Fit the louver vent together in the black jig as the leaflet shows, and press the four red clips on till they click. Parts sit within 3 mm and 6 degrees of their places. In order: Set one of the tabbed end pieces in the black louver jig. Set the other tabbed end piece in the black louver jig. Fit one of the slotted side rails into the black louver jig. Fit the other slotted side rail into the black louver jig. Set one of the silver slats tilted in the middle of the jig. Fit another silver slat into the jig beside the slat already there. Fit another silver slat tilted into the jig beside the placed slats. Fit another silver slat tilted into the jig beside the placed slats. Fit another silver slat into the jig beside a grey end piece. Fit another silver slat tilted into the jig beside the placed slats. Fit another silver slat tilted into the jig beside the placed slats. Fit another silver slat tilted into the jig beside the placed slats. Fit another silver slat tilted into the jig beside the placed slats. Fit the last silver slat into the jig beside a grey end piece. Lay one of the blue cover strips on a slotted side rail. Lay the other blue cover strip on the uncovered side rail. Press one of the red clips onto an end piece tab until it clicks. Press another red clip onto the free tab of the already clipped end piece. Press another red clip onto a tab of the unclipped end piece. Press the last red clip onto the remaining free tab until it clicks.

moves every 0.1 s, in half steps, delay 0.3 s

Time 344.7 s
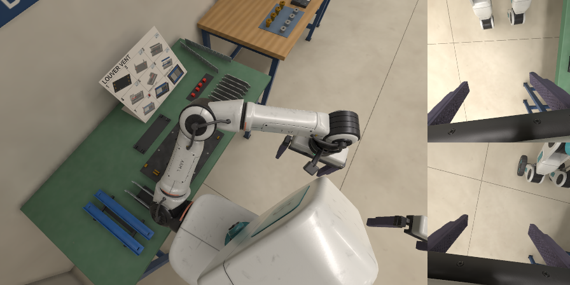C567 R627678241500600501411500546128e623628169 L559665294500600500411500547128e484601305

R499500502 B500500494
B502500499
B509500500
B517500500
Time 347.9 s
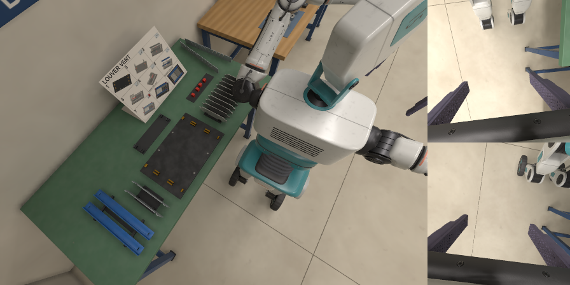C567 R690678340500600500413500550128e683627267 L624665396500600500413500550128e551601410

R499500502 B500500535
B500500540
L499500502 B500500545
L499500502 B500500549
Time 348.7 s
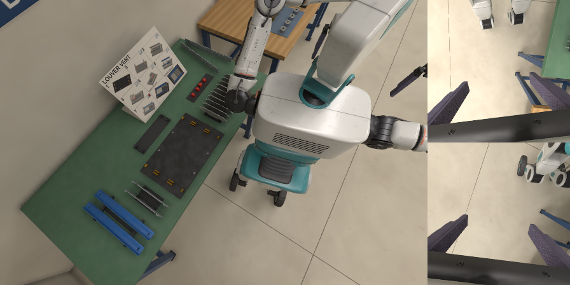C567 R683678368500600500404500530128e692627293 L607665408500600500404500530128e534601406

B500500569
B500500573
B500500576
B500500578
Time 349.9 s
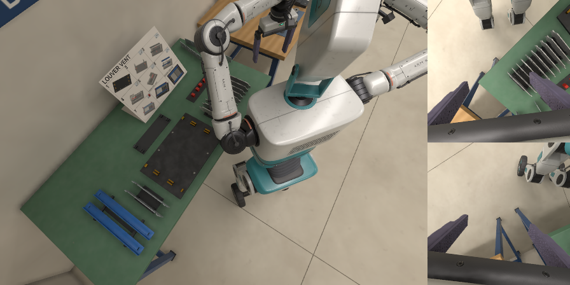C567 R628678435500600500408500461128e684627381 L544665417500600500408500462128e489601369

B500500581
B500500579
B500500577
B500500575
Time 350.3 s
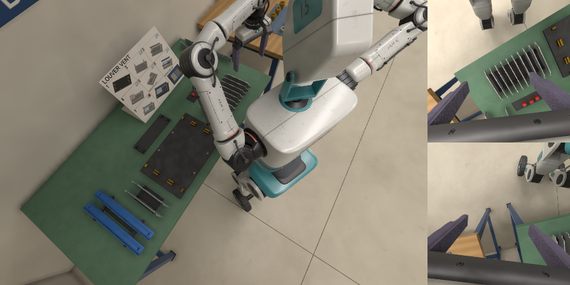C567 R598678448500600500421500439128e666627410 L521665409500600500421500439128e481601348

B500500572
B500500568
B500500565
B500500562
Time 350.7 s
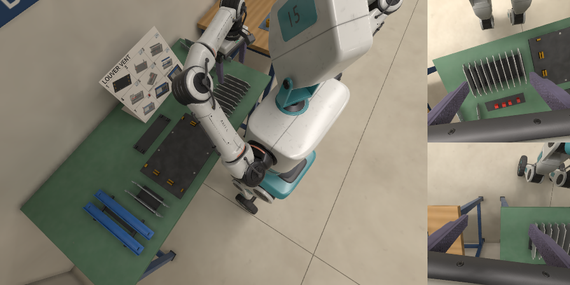C567 R568678453500600500437500422128e642627432 L503665396500600500437500422128e478601328

B500500558
R502498501 B500500553
B500500548
B500500543
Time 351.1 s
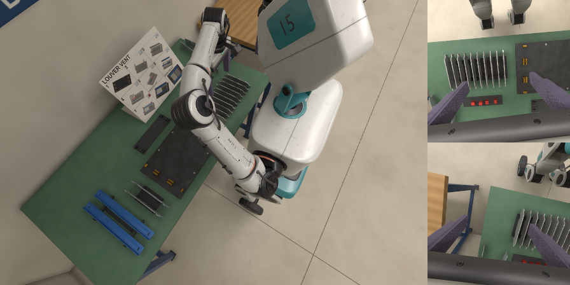C567 R543678451500600500454500411128e619627446 L490665383500600500454500411128e479601310

L499500502 B500500539
B500500534
B500500528
R503500499 L502500501 B500500522
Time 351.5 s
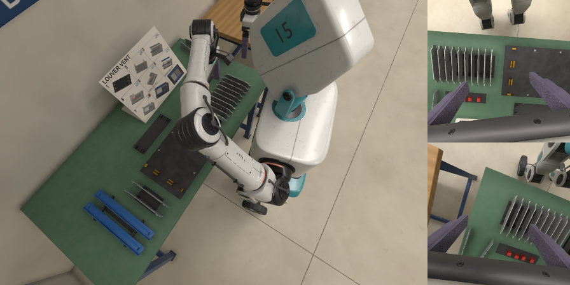C567 R525678447500600500467500406128e600627453 L483665372500600500467500406128e483601298

B500500516
R502502501 B500500511
hold
B506500501
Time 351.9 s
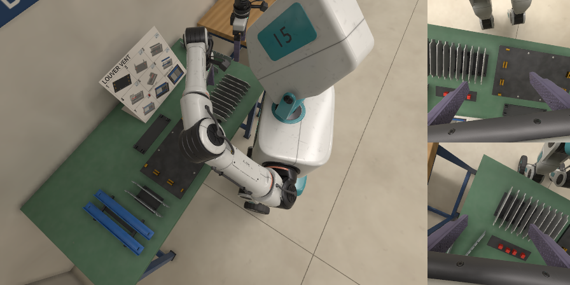C567 R516678443500600500475500403128e589627456 L479665365500600500475500403128e485601291

B518500500
B528500500
B529500500
B518500500
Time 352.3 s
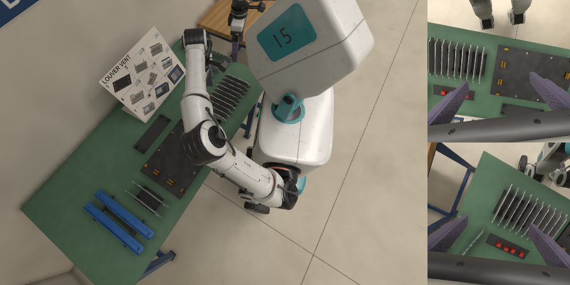C567 R513678443499600500476500403128e585628457 L478665364500600500476500403128e485601289

hold
hold
L504498500
R497500501
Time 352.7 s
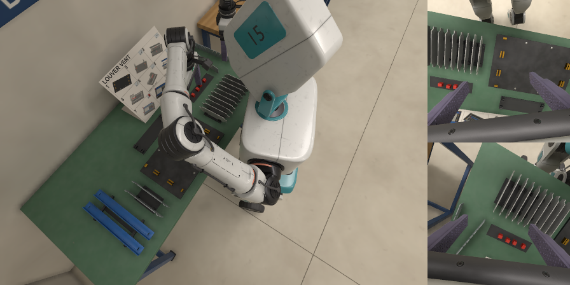C567 R502679446500600500476500403128e575628459 L466666367501600500476500403128e475601292

hold
hold
L496504491500492500460
L489510483500484500460
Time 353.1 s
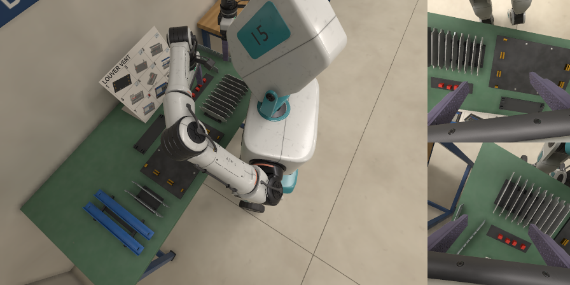C567 R503678445500600500476500403128e575628459 L468665367500600500476500403128e475601292

L481516473500476500460
L474520465500468500460
L472522459500462500460
L473522458500462500460
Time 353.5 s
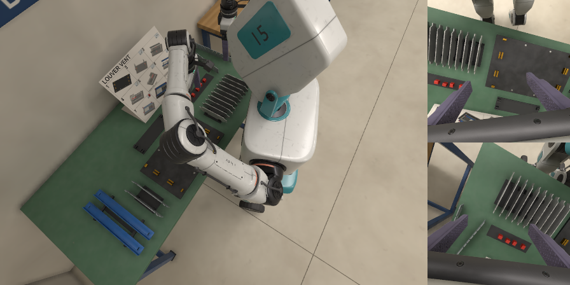C567 R503678445500600500476500403128e575627459 L466667364500600500485500401105e475601290

L473522458500464500460e501494466
L472524459500464500460
L472522459500462500460
L472522459500462500476
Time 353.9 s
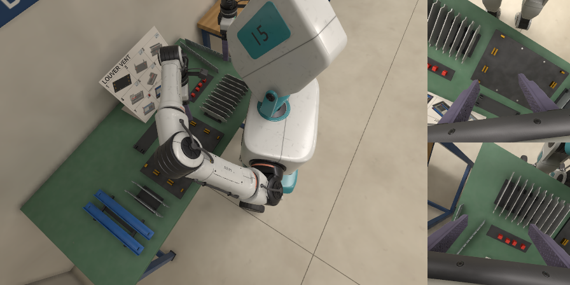C567 R503678445500600500476500403128e575627459 L460672355500600500513500401071e473600282

L472522459500462500500
L472524459500464500500
L472524459500464500500e505496475
L472522459500462500500
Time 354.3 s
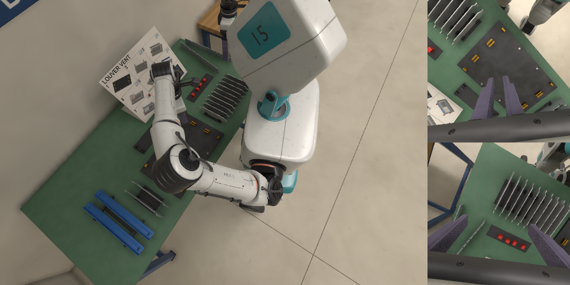C567 R503678445500600500476500403128e575628459 L454677346500600500541500409018e473600275

L475522459498462499500
L472522459500462500500
L472522459499464502500
L472522459499464502500e490516469
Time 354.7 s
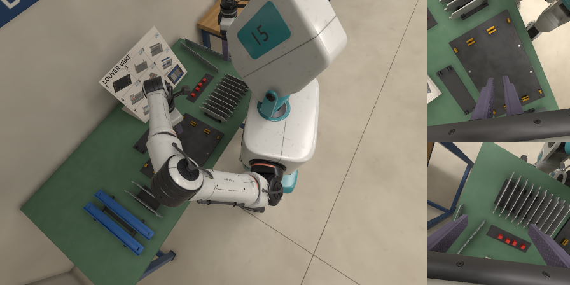C567 R503678445500600500476500403128e575627459 L448682337500600501565500424018e473600268

L472524459500464500500e483524465
L472524459500462500500e482530463
L472522459500462500500e480534462
L472522459500464500500e484530464
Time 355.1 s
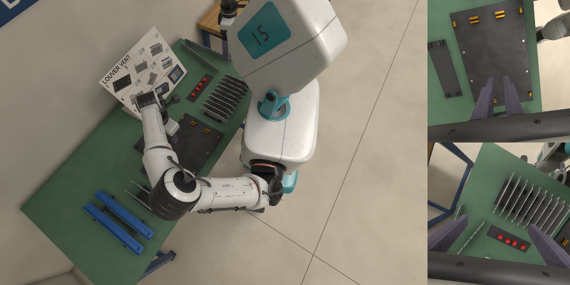C567 R503678445500600500476500403128e575627459 L441687328500600500584500446018e472602262

L472524459500464500500e484532466
L473524458498462499500e488530468
L473522458498462499500e491532467
L472522459499462502500e494528469
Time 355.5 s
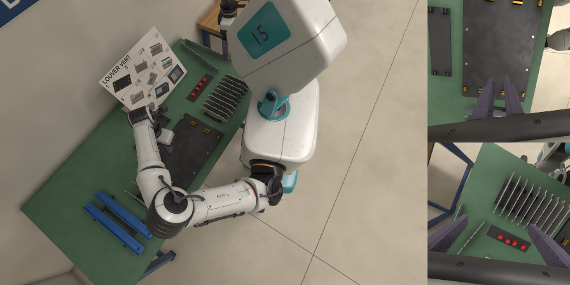C567 R503678445500600500476500403128e575627459 L435692319500600501596500472018e468608254

L472524459499464502500e495524472
L472522459500464500500e495528472
L472522459500462500500e497526473
L472524459500462500500e497528476
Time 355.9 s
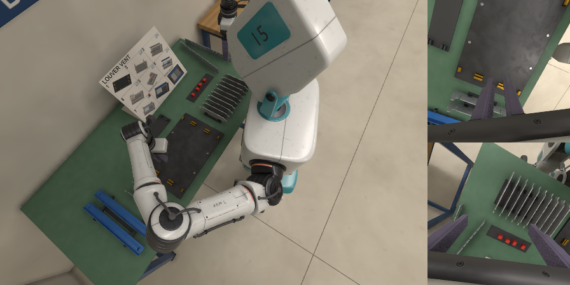C567 R503678445500600500476500403128e575628459 L429697310500600500600500502018e466615247

L472524459499464502500e497530476
L472522459499464502500
L472522459500462500500
L472524459500462500500e499522481
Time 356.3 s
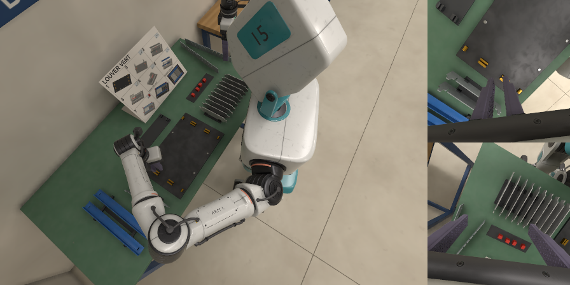C567 R503678445500600500476500403128e575627459 L423703301500600500595499530018e465621241

L472524459500464500500e498530478
L472522459500464500500
L473524458499462502500
L474526460499462502500e501520487
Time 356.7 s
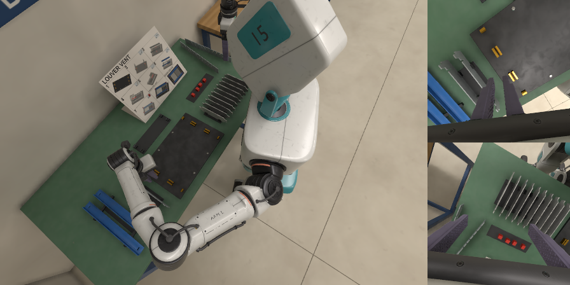C567 R503678445500600500476500403128e575627459 L416708292500600500583500556018e465627236

L475532463500466500500e496532486
L477540467500470500500e493532492
L485544478500480500500e496522495
L493540492
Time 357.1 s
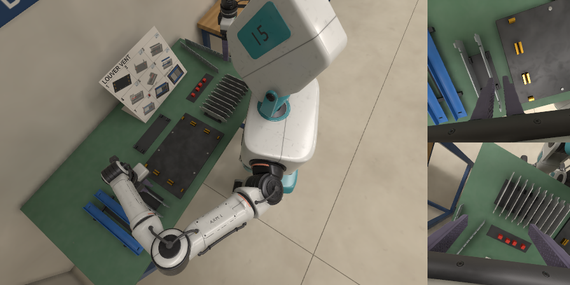C567 R503678445500600500476500403128e575628459 L410713283500600500563500577018e465632233

L499524497
L500508500499500502500
hold
hold
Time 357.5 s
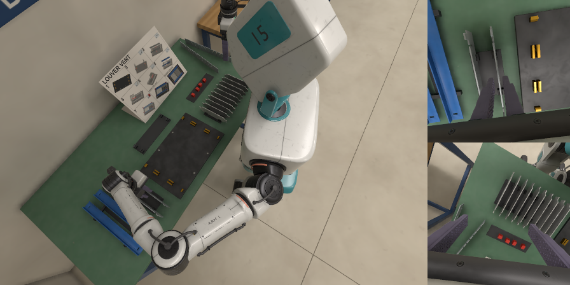C567 R503678445500600500476500403128e575627459 L408722279501600500553499584018e463637231

L499506502
L498516504
L496526503
L497532501
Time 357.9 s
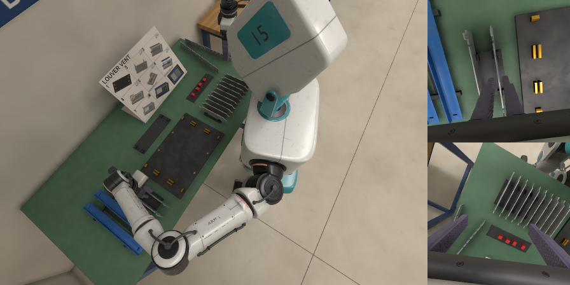C567 R503678445500600500476500403128e575627459 L408723279500600500553500585018e463637231

L500528500
L501522498
L501512498
hold
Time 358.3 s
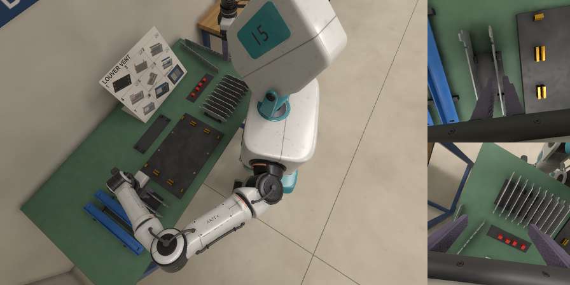C567 R503678445500600500476500403128e575627459 L407729279500600500553500585018e462640232

hold
L500500500500502500482
hold
L500500500500500500500
hold
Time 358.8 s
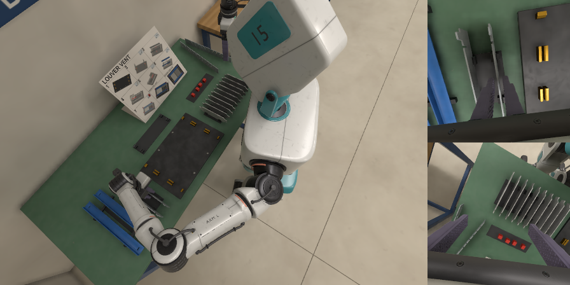C567 R503678445500600500476500403128e575627459 L407731279500600500554500584018e462641232

hold
hold
hold
hold
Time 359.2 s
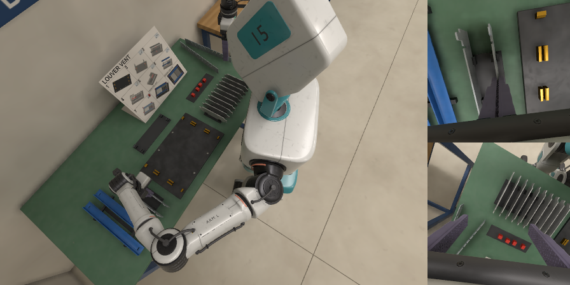C567 R503678445500600500476500403128e575627459 L407731279500600500554500584002e462641232

L501480503
L505462507
L519454531
L535458556
L546468578e492472527
L555484590e486474538
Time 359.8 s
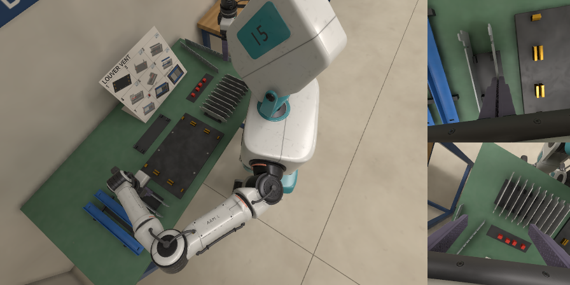C567 R503678445500600500476500403128e575627459 L408726281500600500554500584002e462639232

L559492592e483480543
L559494592e483482548
L559494592e483480555
L558494594
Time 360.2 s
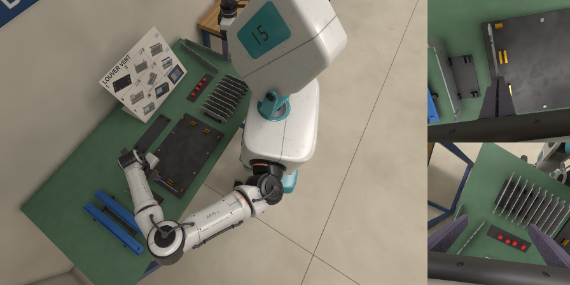C567 R503678445500600500476500403128e575627459 L419720298500600499554501584002e461634237

L558496594
L557496591
L557496591
L559496592
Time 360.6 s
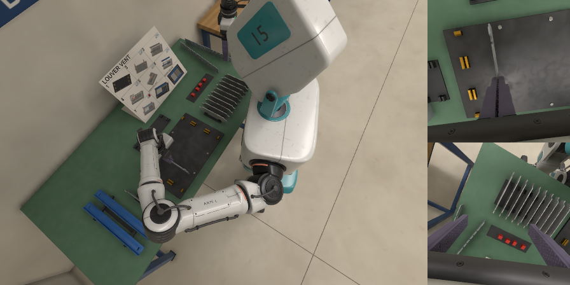C567 R503678445500600500476500403128e575627459 L432719319500600500554501584002e457629250

L558494594
L558494594
L557496591e508492589
L555500590e513492587
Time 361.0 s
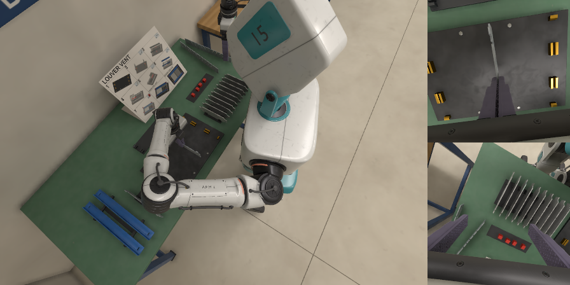C567 R503678445500600500476500403128e575627459 L445718339500600499554501584002e455627266

L550506580e512504577
L542516564e510512565
L524528539
L509532516
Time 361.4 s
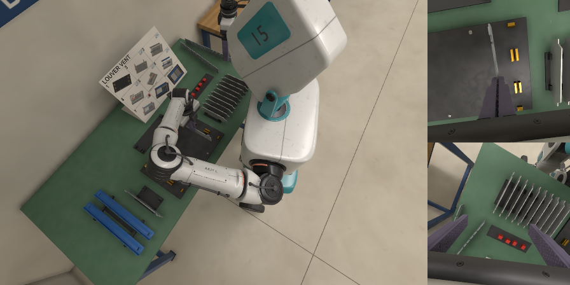C567 R503678445500600500476500403128e575627459 L458717359500600499554501584002e456626286

L503520504
hold
hold
L500502500500498500500
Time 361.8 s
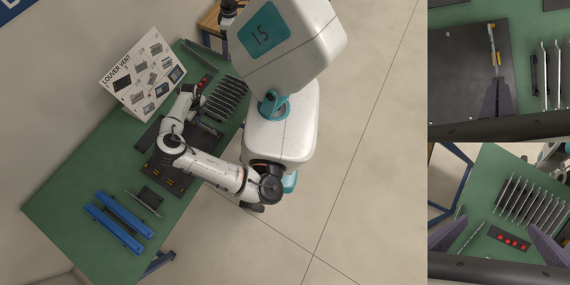C567 R503678445500600500476500403128e575627459 L463723367500600500554500584002e457629296

L500508500
L500516500
L500522500
L500522500
L500518500
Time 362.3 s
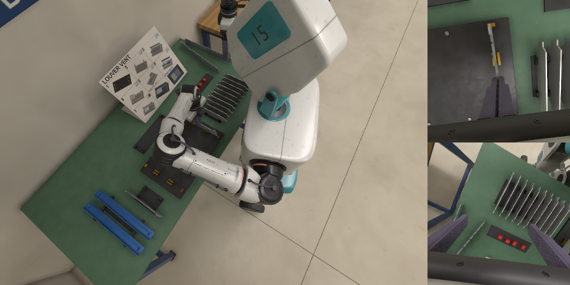C567 R503678445500600500476500403128e575627459 L463724367500600500553500585002e457630297

L500510500
hold
hold
L500502500500500500512
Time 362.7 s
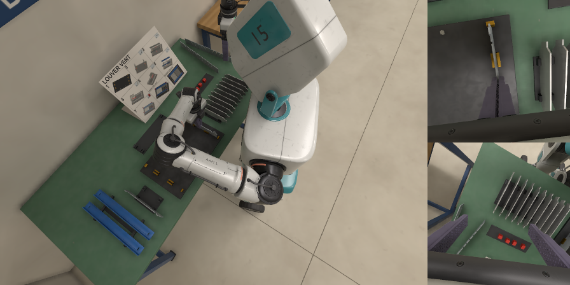C567 R503678445500600500476500403128e575627459 L463729367500600500553500585002e457632298

hold
hold
hold
hold
hold
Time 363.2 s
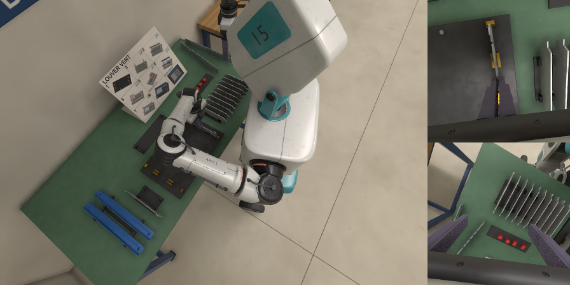C567 R503678445500600500476500403128e575627459 L463729367500600500553500585014e457632298

L500482500
L498458499
L497432496
L494412490500500500504
L484408475
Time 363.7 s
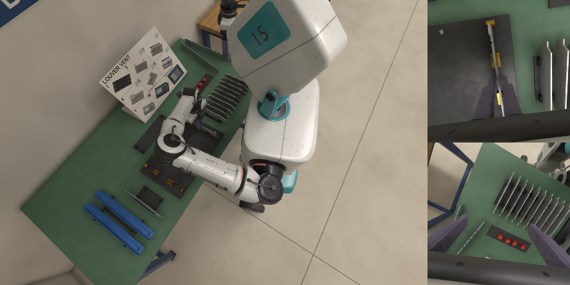C567 R503678445500600500476500403128e575627459 L463728367500600500553500585014e457632297

L475418459
L461446438
L451476423
L446498415
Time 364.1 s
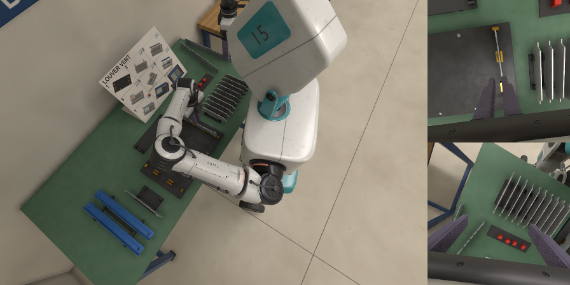C567 R503678445500600500476500403128e575627459 L461710364500600500553500585018e458623291

L445510413e497506423
L445514413
L445514413
L445514413
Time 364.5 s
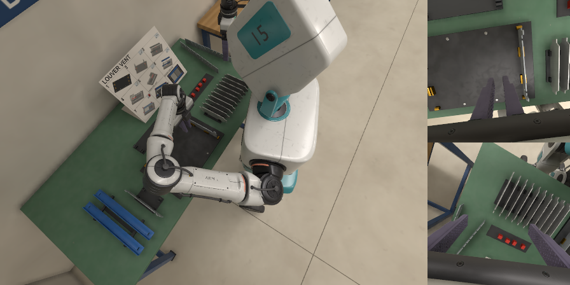C567 R503678445500600500476500403128e575628459 L451703348500600501553499585018e457621274

L445514413
L447514414
L445514413
L444514414e515514449
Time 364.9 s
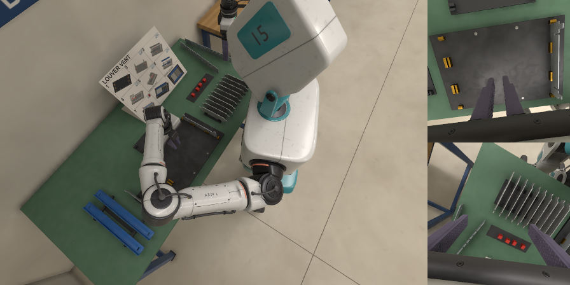C567 R503678445500600500476500403128e575628459 L439706329500600501553499585018e457624257

L444514414
L446512415
L448514412
L445512413
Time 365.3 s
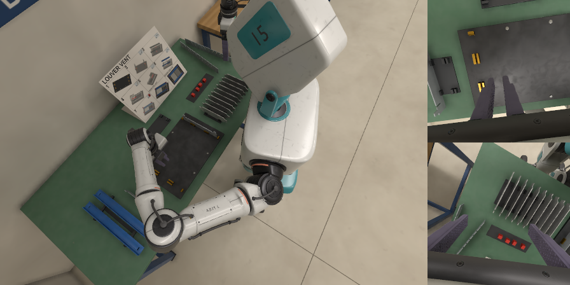C567 R503678445500600500476500403128e575627459 L426709309500600501553499585018e460629243

L444514414
L446516415
L450518417e506514485
L458524431e502512492
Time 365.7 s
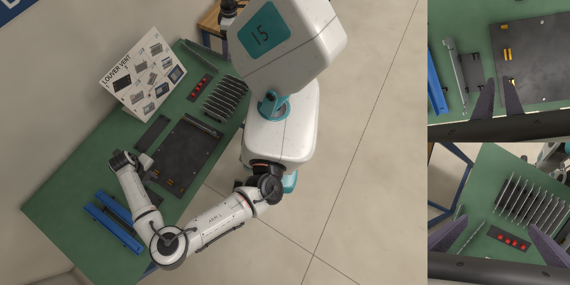C567 R503678445500600500476500403128e575627459 L414712290500600501553499585018e463634234

L466530449
L480534471
L492534489
L499520497
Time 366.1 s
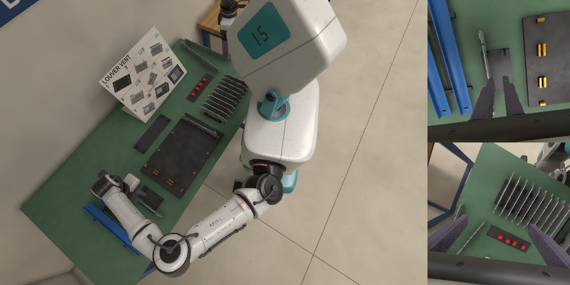C567 R503678445500600500476500403128e575628459 L403716273500600501553499585018e464638230

hold
L499500502
hold
hold
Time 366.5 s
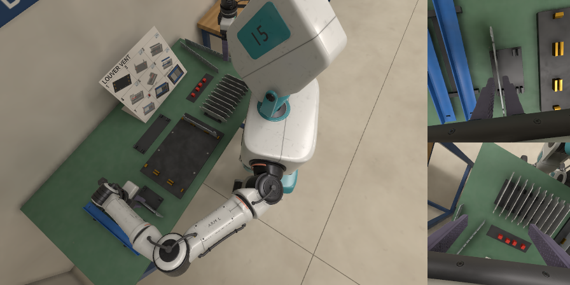C567 R503678445500600500476500403128e575627459 L401723269500600500553500585018e464641230

hold
L500508500500502500500
L498518499
L498526499
L500530500
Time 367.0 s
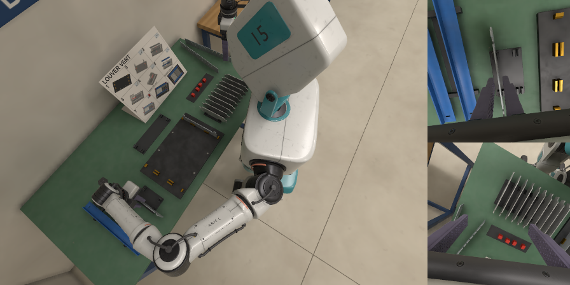C567 R503678445500600500476500403128e575627459 L401723269500600500553500585018e464641230

L500528500
L500522500
hold
L500502500
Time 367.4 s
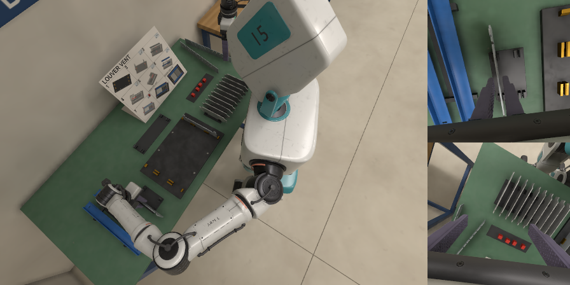C567 R503678445500600500476500403128e575627459 L400729269500600500554500584018e463643230

hold
L500500500500500500482
hold
hold
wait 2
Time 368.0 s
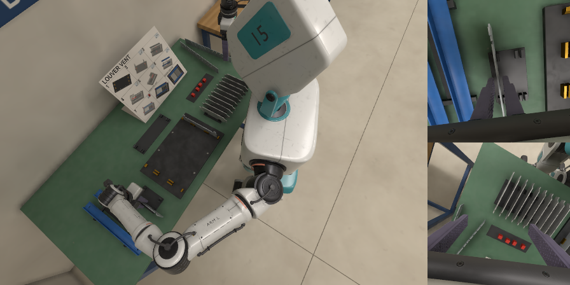C567 R503678445500600500476500403128e575627459 L400731269500600500554500584018e462644230

hold
hold
hold
L500482500
L503464504
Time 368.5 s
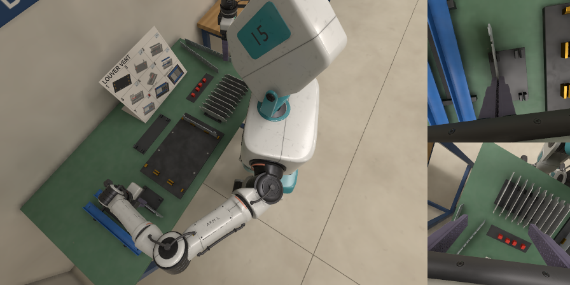C567 R503678445500600500476500403128e575627459 L400731269500600500554500584002e462644230

L513450521
L529446543
L540458563e501470510
L548474579e494474519
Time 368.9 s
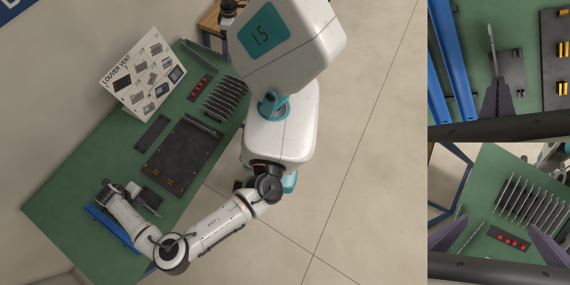C567 R503678445500600500476500403128e575627459 L401726269500600500554500584002e463643230

L552488584e489482524
L553498582e488486525
L545508571
L536518554
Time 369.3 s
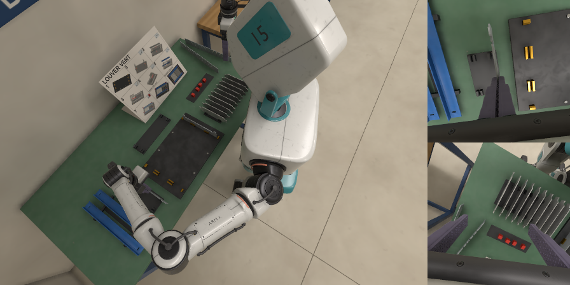C567 R503678445500600500476500403128e575627459 L410718284500600500554501584002e463637232

L521526532
L507528513
L503518504
hold
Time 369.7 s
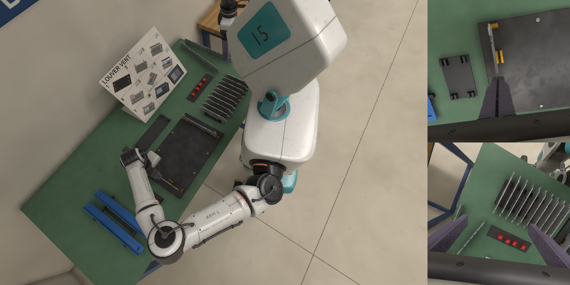C567 R503678445500600500476500403128e575627459 L420721298500600500554500584002e461635237

hold
hold
L498504499
L498508499
L498516499
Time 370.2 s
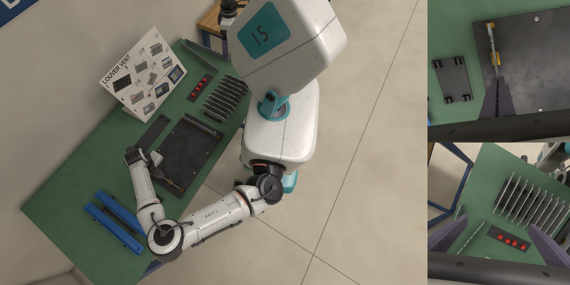C567 R503678445500600500476500403128e575627459 L420724299500600500554500584002e460637238

L499522502
L500522500
L500518500
L500510500
